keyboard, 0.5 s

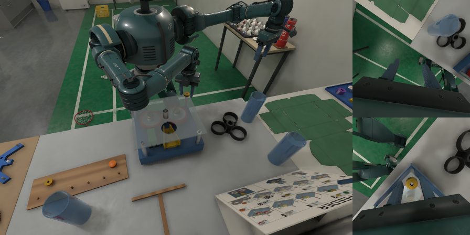R 57 526 614, 0 100 0, 95 0 -32, 42. L 433 401 763, 0 100 0, -81 0 -58, 60. Base. Camera 693, 1 76 65, 100 -1 0

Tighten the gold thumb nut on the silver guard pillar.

R> q49
